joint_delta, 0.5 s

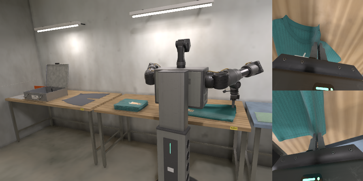R joints 100 35 -121 87 -66 10 -127, 573 -324 85, 0 0 -100, 100 -2 0, 4. L joints 99 29 -117 82 -69 11 51, 591 288 90, -1 0 -100, 100 -2 -1, 5. Torso joints 731. Base. Camera -1199 -413 646, 82 53 -23, 54 -84 -6

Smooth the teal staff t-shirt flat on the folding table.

R562553524642451487575496 L574553506653472499585501 B500500500
